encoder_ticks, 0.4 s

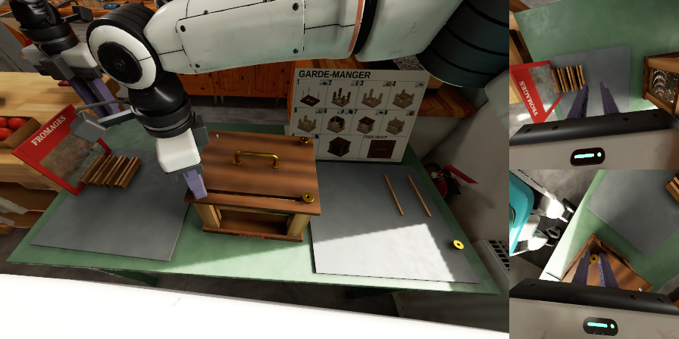R joints 111 -13 -99 82 113 -80 153, 341 145 209, 0 0 -100, 88 47 0, 21. L joints 118 57 -116 80 -75 91 19, 506 411 237, 0 0 -100, -1 -100 0, 27. Torso joints 403. Base. Head 6 53. Camera 144 8 544, 60 6 -80, 10 -99 0
3310,1900,923,2977,3329,1136,3786,21,3391,2700,729,2955,1193,3078,2261,27,403,0,0,2048,2113,2647

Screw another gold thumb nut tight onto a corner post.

3312,1900,925,2977,3331,1134,3787,35,3390,2700,729,2955,1193,3078,2260,27,404,0,0,2048,2113,2647
